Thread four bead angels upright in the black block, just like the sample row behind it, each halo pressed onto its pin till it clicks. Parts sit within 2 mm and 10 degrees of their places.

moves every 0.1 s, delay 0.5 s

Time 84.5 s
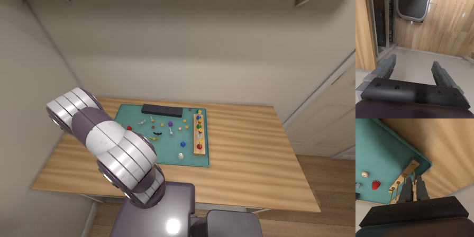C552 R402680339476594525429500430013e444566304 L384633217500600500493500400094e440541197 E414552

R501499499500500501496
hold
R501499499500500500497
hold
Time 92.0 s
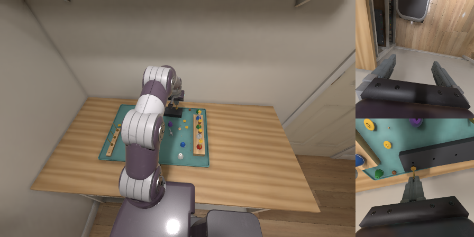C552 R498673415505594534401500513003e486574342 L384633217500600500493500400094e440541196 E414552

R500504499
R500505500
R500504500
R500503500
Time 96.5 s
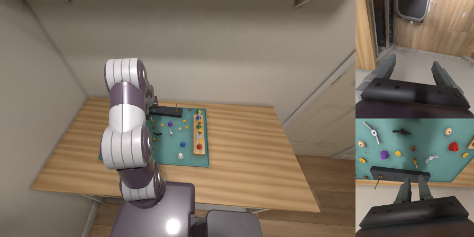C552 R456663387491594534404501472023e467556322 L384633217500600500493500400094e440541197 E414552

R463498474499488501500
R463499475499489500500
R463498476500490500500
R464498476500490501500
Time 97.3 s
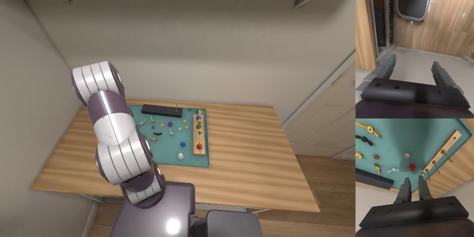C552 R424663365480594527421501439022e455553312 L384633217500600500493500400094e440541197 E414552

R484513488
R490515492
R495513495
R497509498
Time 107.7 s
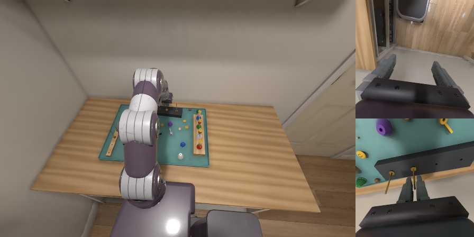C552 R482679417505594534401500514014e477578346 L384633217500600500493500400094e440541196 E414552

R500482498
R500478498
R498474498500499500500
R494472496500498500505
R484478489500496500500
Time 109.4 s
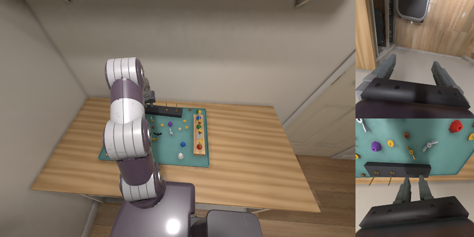C552 R453662398495594534402501482024e464559328 L384633217500600500493500400094e440541196 E414552

R464500475500487500495
R463501475499488501500
R462501476499490501500
R464500477500491501500
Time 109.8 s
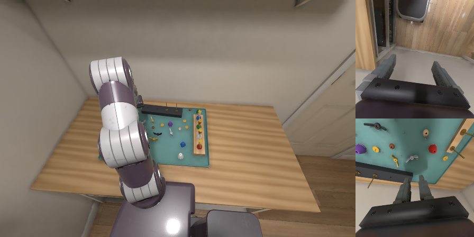C552 R437662386487594532408501461025e459556323 L384633217500600500493500400094e440541197 E414552

R468501477500493501500
R474506479499495501500
R480511483
R486514489
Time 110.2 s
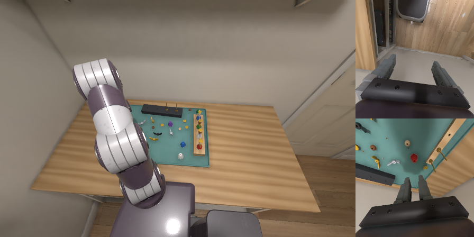C552 R420663375482594529417501445022e452556318 L384633217500600500493500400094e440541197 E414552

R492514493
R497513496
R499510498
R500505498
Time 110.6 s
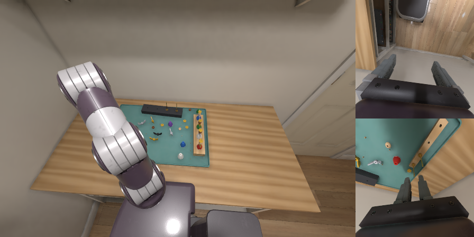C552 R408665367479594527422501437022e446557316 L384633217500600500493500400094e440541197 E414552

R501501498
hold
hold
hold
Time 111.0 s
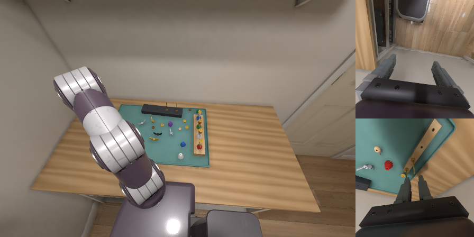C552 R404671364479594527422500437022e443561318 L384633217500600500493500400094e440541197 E414552

hold
R502498499
hold
hold
hold
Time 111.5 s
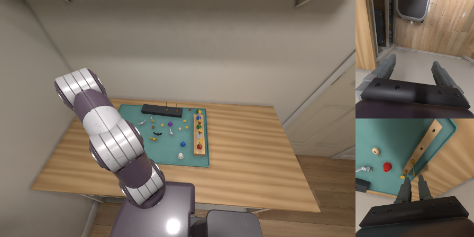C552 R404673364478594527422500437022e443561318 L384633217500600500493500400094e440541197 E414552

R500502500
R500506500501500500503
R500508500
R500509500500500500495
R500510500
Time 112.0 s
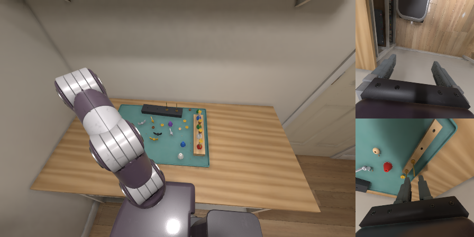C552 R404672364478594527422500437022e443561318 L384633217500600500493500400094e440541197 E414552

R500510499500499500495
R501509499
R501508499
R501506499
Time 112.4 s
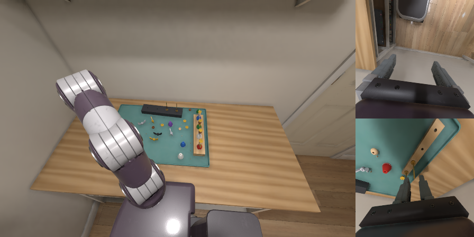C552 R404676364479594527422501437020e441564320 L384633217500600500493500400094e440541197 E414552

R501503498
R501501499
R501499499500500500503
hold
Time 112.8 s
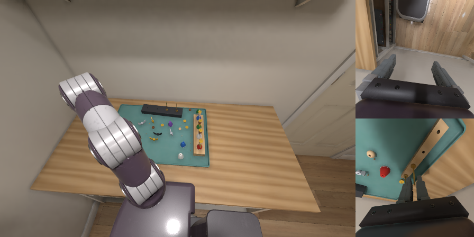C552 R404681365479594527423501436015e440567321 L384633217500600500493500400094e440541197 E414552

R501499499500500500495
hold
R501498499500500500495
R501498499500500500496
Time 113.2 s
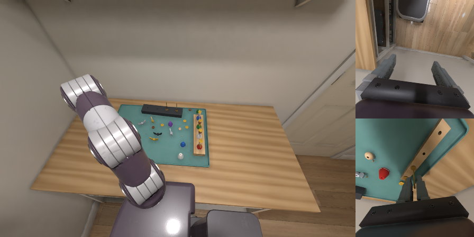C552 R404682364479594527423501436018e439568322 L384633217500600500493500400094e440541197 E414552

R501499499501500500497
R501499499501500500497
hold
hold
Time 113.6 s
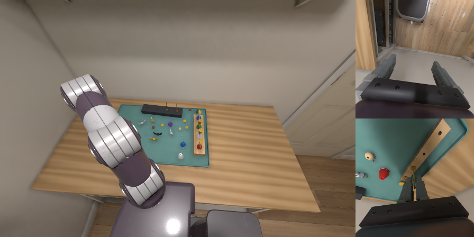C552 R404682364479594526423501436011e439568322 L384633217500600500493500400094e440541197 E414552

hold
R501498499500500500497
hold
hold
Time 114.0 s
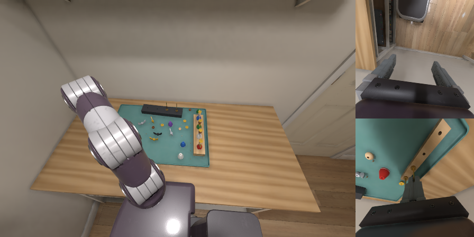C552 R404682364479594527423501436003e440569321 L384633217500600500493500400094e440541197 E414552

R501495499500500501504
R501490499
R502485499
R502482499
R503478501500501500500
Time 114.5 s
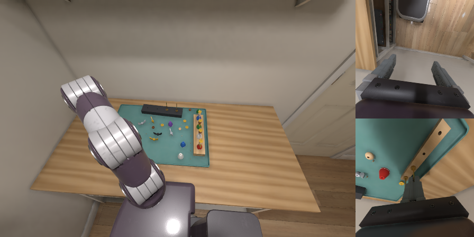C552 R404682364479594527423501437003e440569321 L384633217500600500493500400094e440541197 E414552

R506475504500502499500
R513476511500504499500
R521482517500507500500
R527489523500510500500
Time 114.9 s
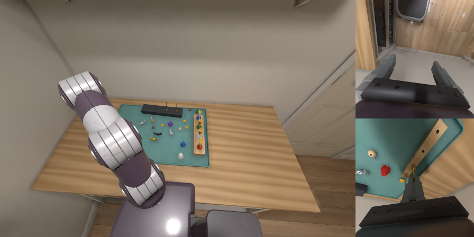C552 R404677364478594527423500437003e441564320 L384633217500600500493500400094e440541197 E414552

R531495526500512500500
R533498528500513500500
R534499529500515499500
R535498529501516499500
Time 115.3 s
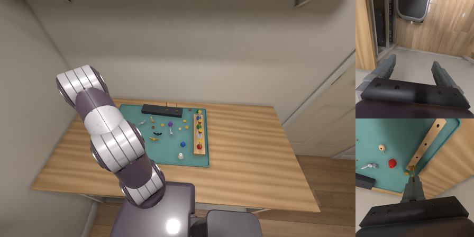C552 R409667369480594528419500442003e447558319 L384633217500600500493500400094e440541197 E414552

R535497528501516500500
R534497528501517500500
R534497528501517499500
R534496528501516499500
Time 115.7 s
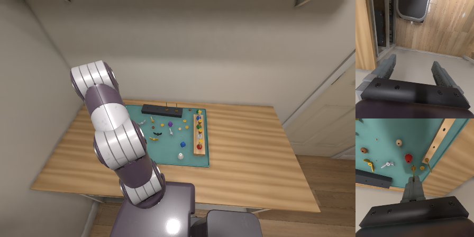C552 R423666382486594531409500459003e452559324 L384633217500600500493500400094e440541197 E414552

R534496528501515499500
R533498527500514499500
R531498527501513500500
R529499526501511500500
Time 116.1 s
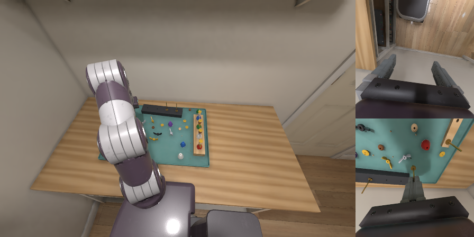C552 R437665394494594533401500483003e457562329 L384633217500600500493500400094e440541197 E414552

R527500524501508500500
R524503520501505499500
R520506516501503499500
R514509512
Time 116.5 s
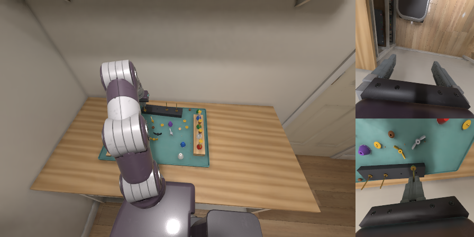C552 R452665407502594534400500504003e462565336 L384633217500600500493500400094e440541196 E414552

R509511508
R505511504
R502509501
R501505499
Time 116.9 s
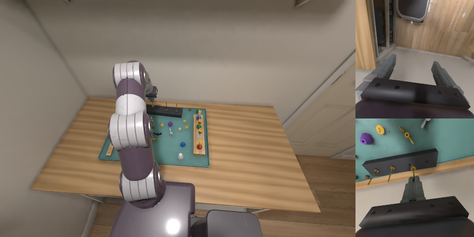C552 R462666416505594534401501513003e466571341 L384633217500600500493500400094e440541196 E414552

hold
hold
hold
R501501500
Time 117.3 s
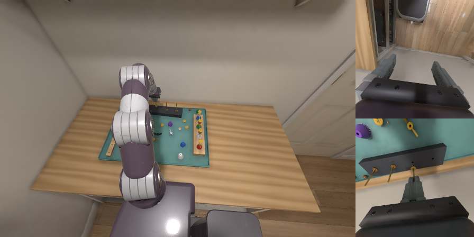C552 R464672419505594534401501513003e467575344 L384633217500600500493500400094e440541196 E414552

R501504500500500501500
R502505500
R502504501
R501504500
R500504499
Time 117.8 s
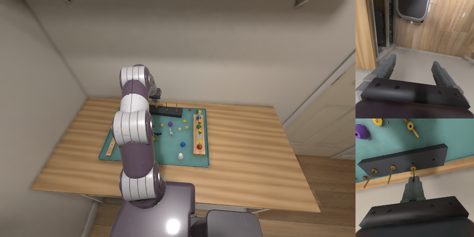C552 R464672419505594534401501513003e467575345 L384633217500600500493500400094e440541196 E414552

R500504499
R500504499
R501498499
hold
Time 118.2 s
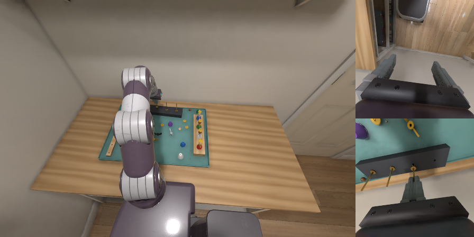C552 R465675420505594534401500513003e468577346 L384633217500600500493500400094e440541196 E414552

hold
hold
R500499499
hold
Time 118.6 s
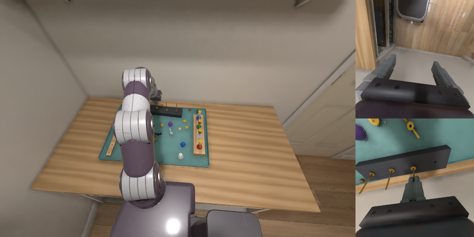C552 R465676420505594534401500513003e468578346 L384633217500600500493500400094e440541196 E414552

R500499499
R500498498
R500498497
hold
R500499499
R500501499
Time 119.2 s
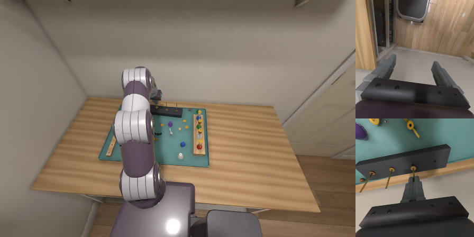C552 R465676420505594534401500513003e468578346 L384633217500600500493500400094e440541196 E414552

R500503499
R501503499
R500504499
R500503498
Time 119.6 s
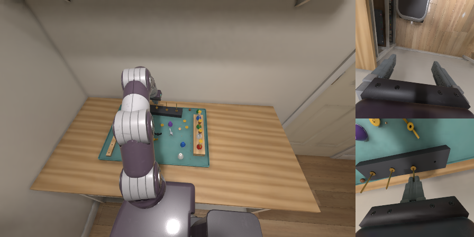C552 R465676419505594534401500513003e468577346 L384633217500600500493500400094e440541196 E414552

R500502498
R500501498
R500501498
hold
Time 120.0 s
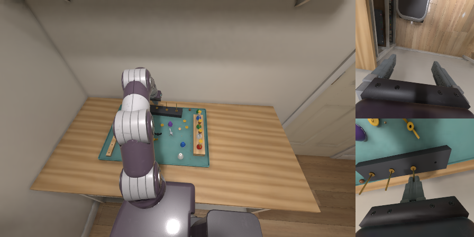C552 R465677419505594534401500513003e467579346 L384633217500600500493500400094e440541196 E414552

hold
R500500498499500500514
R500500498499500500511
hold
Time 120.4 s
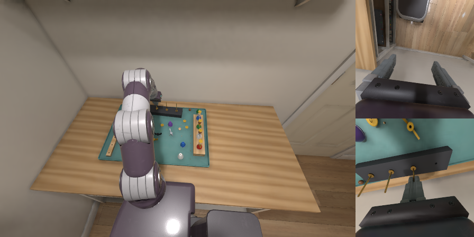C552 R464678419505594535401500513003e467579346 L384633217500600500493500400094e440541196 E414552

hold
hold
R501498499
hold
hold
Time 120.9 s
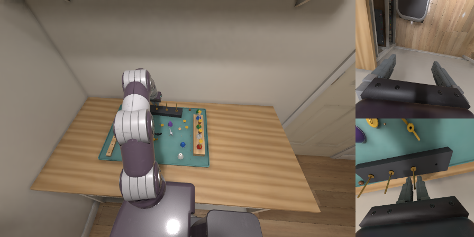C552 R464679419505594534401500513014e467579347 L384633217500600500493500400094e440541196 E414552

R501493500
R501487500
R500482499
R500478498500500500504
R498473498500499500500
R495472495500497500500
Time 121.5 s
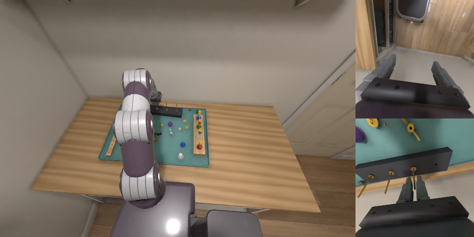C552 R465678419505594534401500513014e467579346 L384633217500600500493500400094e440541196 E414552

R486477489500494500500
R476484482500491500500
R468492478499489500500
R465497476499487501503
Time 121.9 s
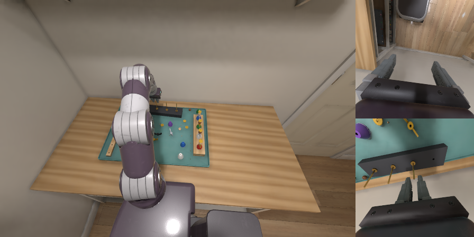C552 R464668419505594534401500513018e468573343 L384633217500600500493500400094e440541196 E414552

R464500474500486501500
R464501472500485500500
R464501472499484500500
R463502473499484500500
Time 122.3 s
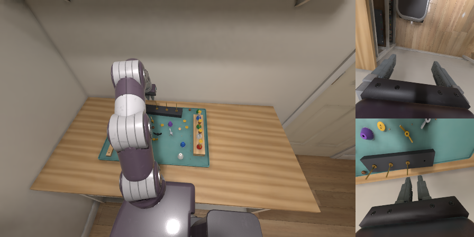C552 R454661412501594534400501500018e464566337 L384633217500600500493500400094e440541196 E414552

R463501474499484501500
R463501473499484501504
R463501473500485500500
R464501473500487500500
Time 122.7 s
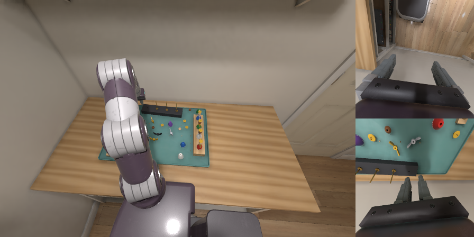C552 R439662401493594533403501478021e458562331 L384633217500600500493500400094e440541197 E414552

R466501474499489501497
R470502477499491501500
R475507480500494501500
R480511484500496501500
